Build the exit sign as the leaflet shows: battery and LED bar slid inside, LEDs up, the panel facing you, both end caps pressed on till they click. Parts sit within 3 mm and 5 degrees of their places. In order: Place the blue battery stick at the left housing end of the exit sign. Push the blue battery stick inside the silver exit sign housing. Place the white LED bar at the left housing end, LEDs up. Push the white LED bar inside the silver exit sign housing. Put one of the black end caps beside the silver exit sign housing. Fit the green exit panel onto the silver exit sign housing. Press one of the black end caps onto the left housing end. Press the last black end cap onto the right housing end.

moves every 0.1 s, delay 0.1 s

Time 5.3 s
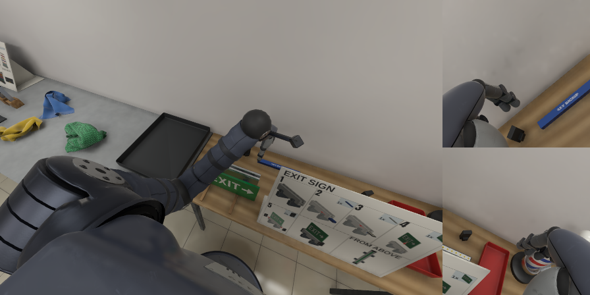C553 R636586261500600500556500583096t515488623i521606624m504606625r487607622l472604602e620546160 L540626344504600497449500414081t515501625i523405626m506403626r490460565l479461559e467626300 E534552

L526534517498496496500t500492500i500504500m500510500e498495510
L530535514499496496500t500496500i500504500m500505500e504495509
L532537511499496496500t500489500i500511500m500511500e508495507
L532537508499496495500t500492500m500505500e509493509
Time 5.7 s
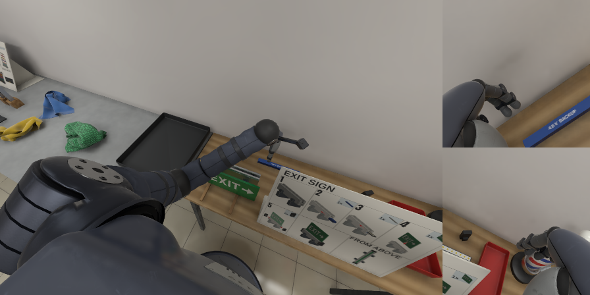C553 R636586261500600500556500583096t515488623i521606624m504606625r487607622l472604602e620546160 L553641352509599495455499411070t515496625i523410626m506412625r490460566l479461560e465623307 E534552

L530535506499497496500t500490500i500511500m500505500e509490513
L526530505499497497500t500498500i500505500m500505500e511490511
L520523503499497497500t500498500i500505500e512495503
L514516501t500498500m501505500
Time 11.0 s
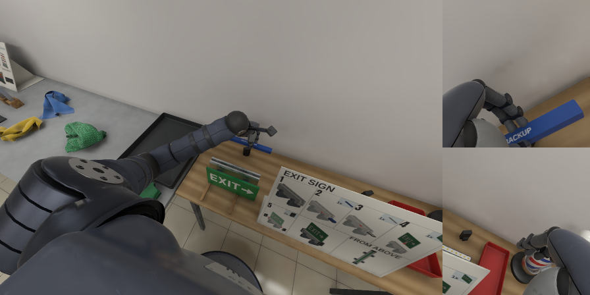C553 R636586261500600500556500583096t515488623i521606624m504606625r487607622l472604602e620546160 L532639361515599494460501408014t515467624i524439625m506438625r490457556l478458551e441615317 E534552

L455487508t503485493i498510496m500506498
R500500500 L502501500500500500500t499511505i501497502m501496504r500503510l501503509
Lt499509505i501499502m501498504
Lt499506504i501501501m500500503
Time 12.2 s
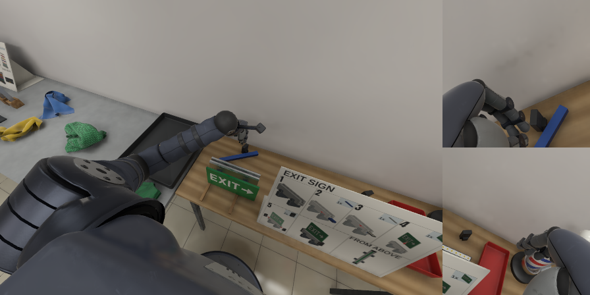C553 R636586261500600500556500583096t515488623i521606624m504606625r487607622l472604602e620546160 L521640364516599496473501404002t515461624i524444625m506444625r490460566l479461560e433614315 E534552

L495533508500475500500t500507500m500494500
L496533508500476500500t500509500i499492500m500491500
L496528508500479501500i500494500
L496521506500484501500t500508500i500493500m500492500e513506494
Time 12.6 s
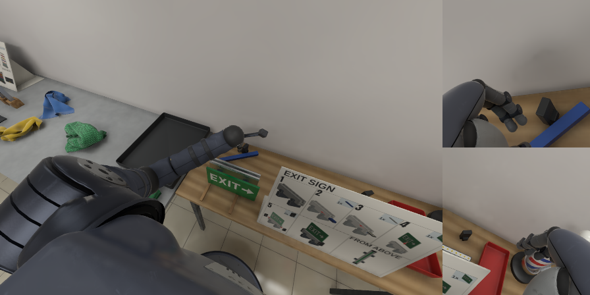C553 R636586261500600500556500583096t515488623i521606624m504606625r487607622l472604602e620546160 L519654368516599501508500400022t515471624i524435625m506435625r490460566l479461560e440621308 E534552

L497514503500489500500t500510500i500490500m500490500
L499508501500494500500
hold
hold
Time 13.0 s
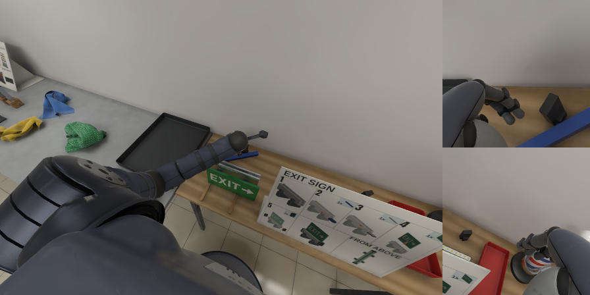C553 R636586261500600500556500583096t515488623i521606624m504606625r487607622l472604602e620546160 L518660369515599503523500403042t515481624i524425625m507424625r490460566l479461560e445623305 E534552

hold
L500505500t500499500i500501500m500501500
L501511501t500497500i500503500m500503500
L503517500t501493499m500503499r500500499l500500499
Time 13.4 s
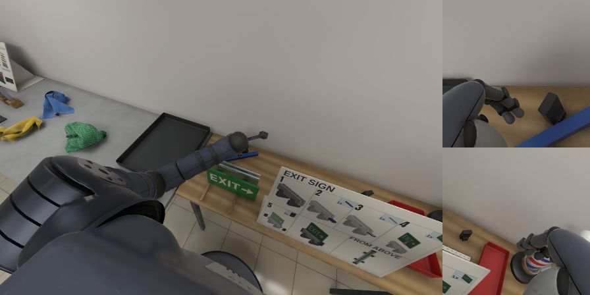C553 R636586261500600500556500583096t515488623i521606624m504606625r487607622l472604602e620546160 L518661369515599504523500403043t515482624i524424625m507424625r490460566l479461560e445624305 E534552

L504520500t500498500m500502500r500501500l501500500
L504520501t500495499i500503499m500503499r500500499l500500499
L503517501t500502501i500501500m500499501r500500501l500500501
L502513501m500500501
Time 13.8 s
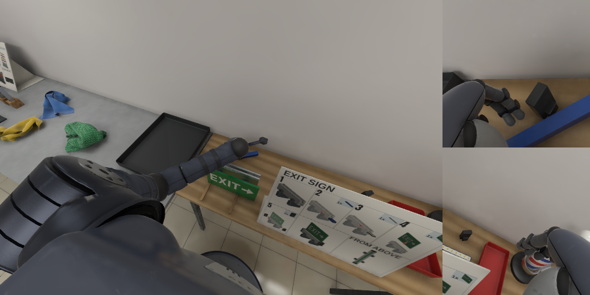C553 R636586261500600500556500583096t515488623i521606624m504606625r487607622l472604602e620546160 L520669369515599503523500403035t515477624i524427625m506427625r490460566l479461559e447625304 E534552

L502510500
L501505500t500501500m500501500
hold
hold
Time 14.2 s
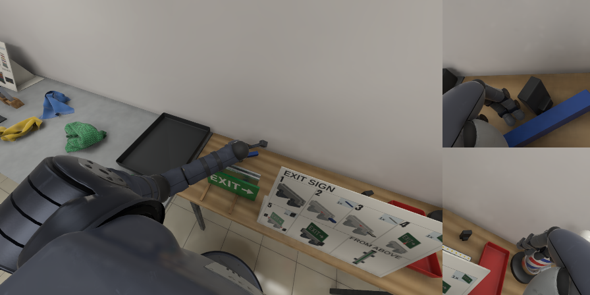C553 R636586261500600500556500583096t515488623i521606624m504606625r487607622l472604602e620546160 L521673369515599503522500403037t515479625i524428625m506427626r490460567l479461560e448625303 E534552

Lt500494500i500505500m500506500
Lt500495500
Lt500495500i500505500m500506500
Lt500495500i500505500m500506500
Li500505500m500506500
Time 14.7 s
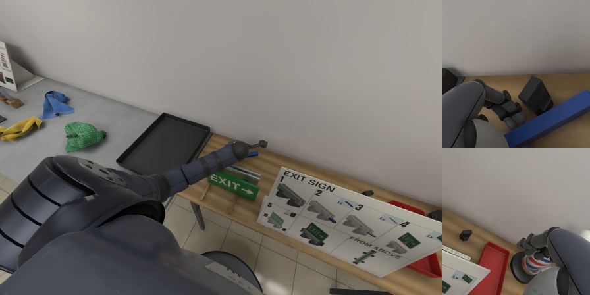C553 R636586261500600500556500583096t515488623i521606624m504606625r487607622l472604602e620546160 L520673370515599503522500403026t515474625i524433625m506434626r490460567l479461560e448625303 E534552

Lt500495500i500505500m500506500
Lt500495500i500505500m500501499
Lt499500500i500505500
Lt500494498i500503499m500505498r500500499l500500499
Lt501482494i499508497m499510497r500500497l500500498
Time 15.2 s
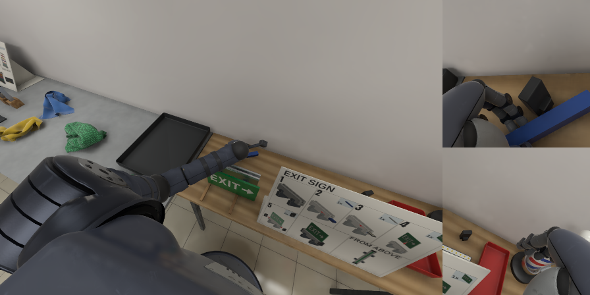C553 R636586261500600500556500583096t515488623i521606624m504606625r487607622l472604602e620546160 L520673370515599503523500403018t515471625i524439626m507438625r490460566l479461560e448625303 E534552

Lt503471489i498512495m499514494l501500497
Lt504468487i497514494m499515493r500500497
Li497514494m499515493r500500497l501500497
L500498498r500500497
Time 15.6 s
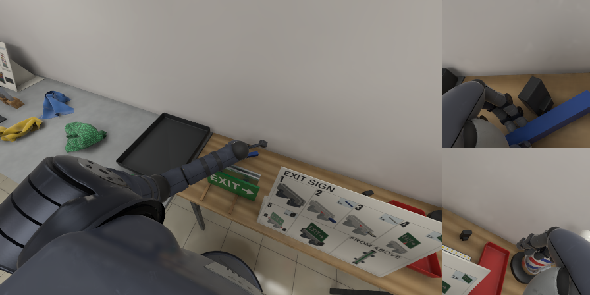C553 R636586261500600500556500583096t515488623i521606624m504606625r487607622l472604602e620546160 L520673370515599503522500403014t515469624i523440625m507440625r490460563l479461557e448625303 E534552

L501493496r500500497l500500498
L498489495500501500500r500500497l500500498
L493487496500503500500
L488488498500504500500t503470487r500499497l500499498e482495504
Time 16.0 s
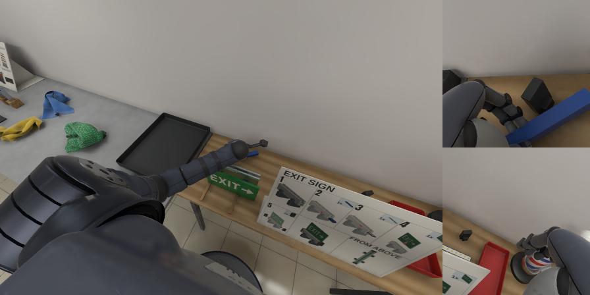C553 R636586261500600500556500583096t515488623i521606624m504606625r487607622l472604602e620546160 L520670368515599503521500402014t515468624i523439625m506440625r490460559l479461554e447625302 E534552

L485489499500505500500
L484489499500506499500
L483488500500506499500r500499499l500499499
L481488500500506500500
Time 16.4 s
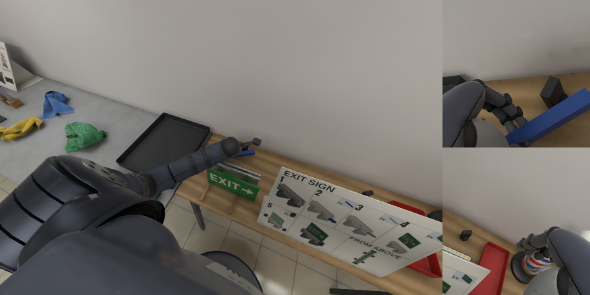C553 R636586261500600500556500583096t515488623i521606624m504606625r487607622l472604602e620546160 L513665367516599502513500401014t515468624i523439625m506440625r490459557l479460552e438623303 E534552

L480487500500506500500
L478487500499507500500m499516492r499499499l500499499
L477486501499507500500
L476484500500508500500
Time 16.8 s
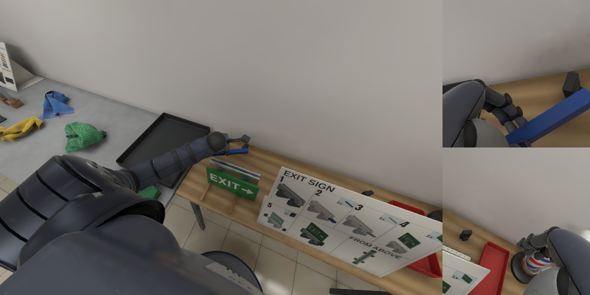C553 R636586261500600500556500583096t515488623i521606624m504606625r487607622l472604602e620546160 L504660367516599500503500400013t515468624i523439625m505440625r490458556l478458551e427619304 E534552

L476483499500508500500
L475483499500508500500
L474483500500509500500e466472504
L473483500500510500500
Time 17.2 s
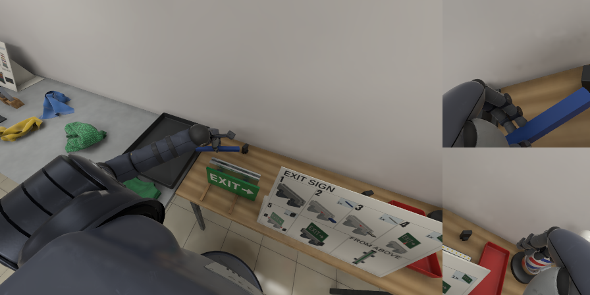C553 R636586261500600500556500583096t515488623i521606624m504606625r487607622l472604602e620546160 L493652367516599498491500400013t515468624i523439625m505440625r490458556l478458551e413611305 E534552

L471483500500510500500
L469483499500511500500
L466483499500513500500
L465486499500513500500t502471487r500499500
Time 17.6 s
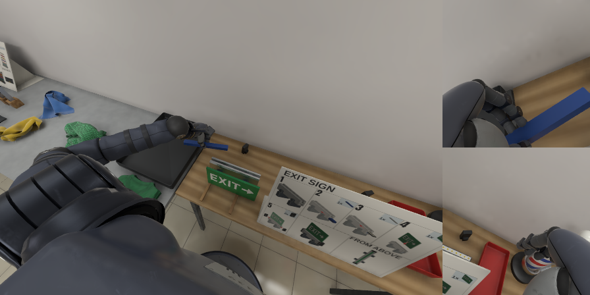C553 R636586261500600500556500583096t515488623i521606624m504606625r487607622l472604602e620546160 L482646367515599497476500403013t515468624i523439625m505440625r490458556l478458551e397594305 E534552

L468491500499511500500e476449497
L472498500499508500500e484472490
L475505501
L478513501
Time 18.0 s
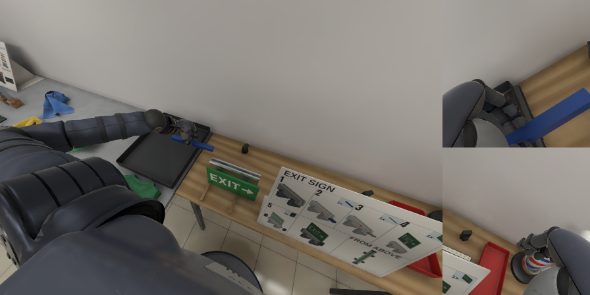C553 R636586261500600500556500583096t515488623i521606624m504606625r487607622l472604602e620546160 L466642366515599493460500408013t515468624i523439625m505440625r490457556l478458551e386573303 E534552

L481521500500500500500
L485528500
L490534499
L496533498
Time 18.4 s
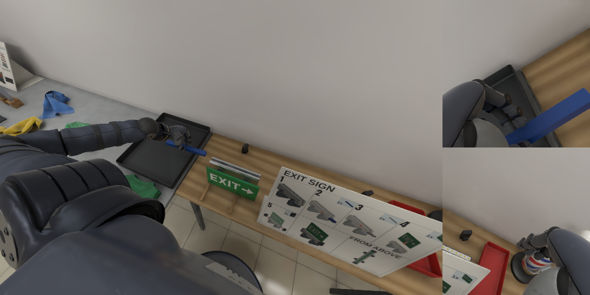C553 R636586261500600500556500583096t515488623i521606624m504606625r487607622l472604602e620546160 L459651367515599493460500409013t515468624i523439625m505440625r490457556l478458551e384575299 E534552

L502525496t501471488
L508516495
L512507494
L510501496
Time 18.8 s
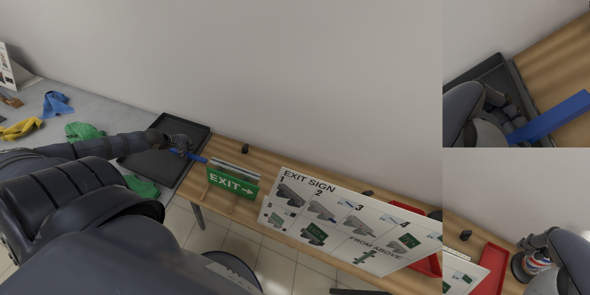C553 R636586261500600500556500583096t515488623i521606624m504606625r487607622l472604602e620546160 L460663365515599493460500409013t514468624i523439625m505440625r490457556l478458551e387584297 E534552

L505500498
hold
hold
L500499500
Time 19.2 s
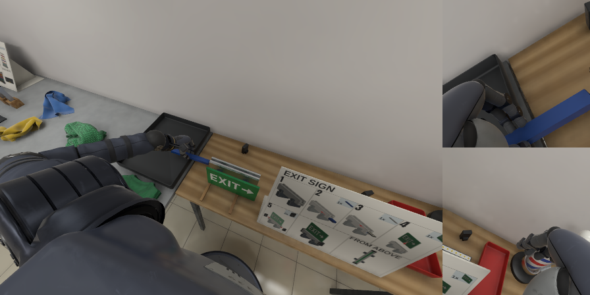C553 R636586261500600500556500583096t515488623i521606624m504606625r487607622l472604602e620546160 L462663364515599493460500408013t514468624i523439625m505440625r490457556l478458551e388587296 E534552

L502498499501501500500
L504497499501502500500
L504497498501502500500
L504497498501502500500
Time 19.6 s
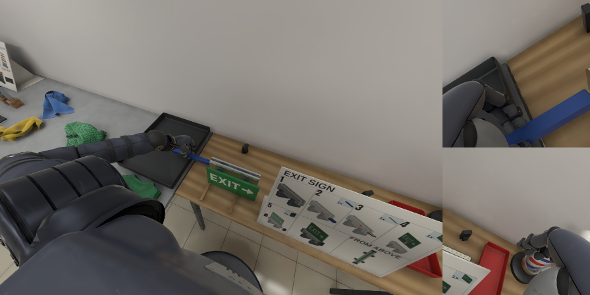C553 R636586261500600500556500583096t515488623i521606624m504606625r487607622l472604602e620546160 L463663364514599494458501409013t514468624i523439625m505440625r490457556l478458551e388587296 E534552

L505499498
L505499498
L505500498
L505500498
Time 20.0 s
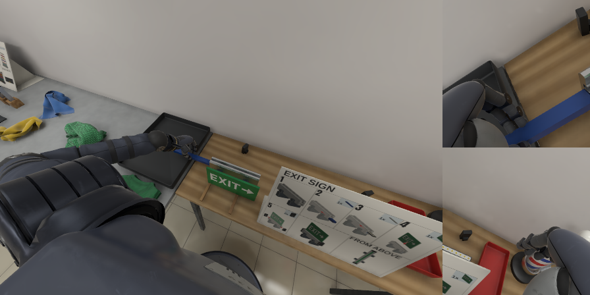C553 R636586261500600500556500583096t515488623i521606624m504606625r487607622l472604602e620546160 L465662363514599495457501410013t514468624i523440625m505440625r490457556l478458551e388588296 E534552

L505500496
L506499495m501517491
hold
L501499499
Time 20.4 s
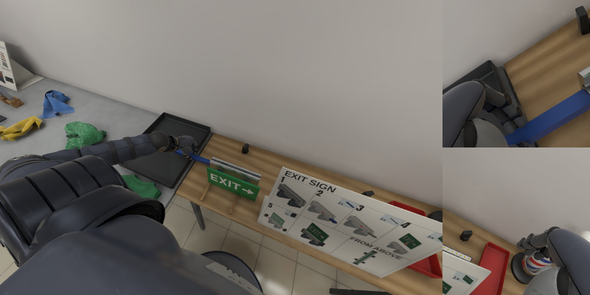C553 R636586261500600500556500583096t515488623i521606624m504606625r487607622l472604602e621546160 L466662362514599495457501410013t513468624i523440625m507440625r490457556l478458551e389589296 E534552

Lt504471488m497516492
hold
hold
hold
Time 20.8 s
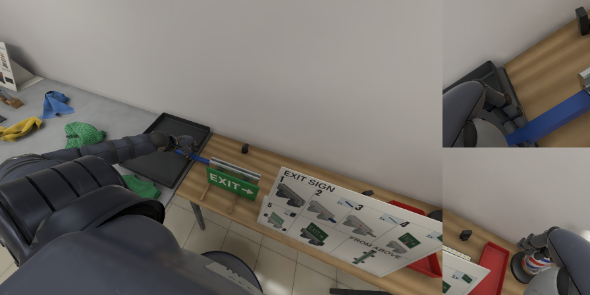C553 R636586261500600500556500583096t515488623i521606624m504606625r487607622l472604602e620546160 L465662363514599495457501410014t513468624i523440625m506440625r490457556l478458551e388589296 E534552

hold
L498499500
R501500500 L495499501
R500500500 L494499502
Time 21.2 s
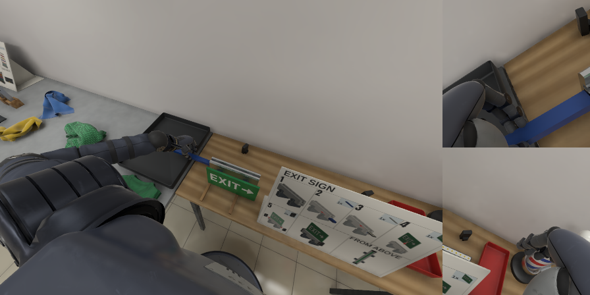C553 R636586261500600500556500583096t515488623i521606624m504606625r487607622l472604602e620546160 L465662363514599495457501410014t513468624i523440625m506440625r490457556l478458551e388588296 E534552

L495499503
L497499502
hold
Lt505471488i499514495m500517491
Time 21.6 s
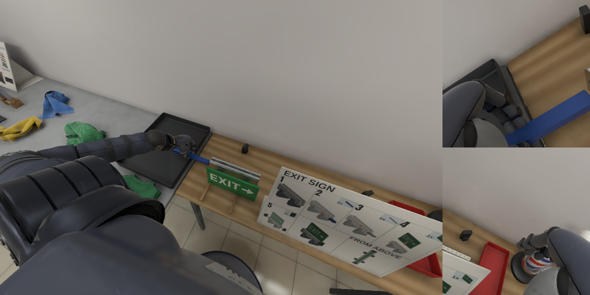C553 R636586261500600500556500583096t515488623i521606624m504606625r487607622l472604602e620545160 L463662364514599495457501410014t513468624i523440625m506440625r490457556l478458551e388586297 E534552

hold
hold
L502501500
L504501500
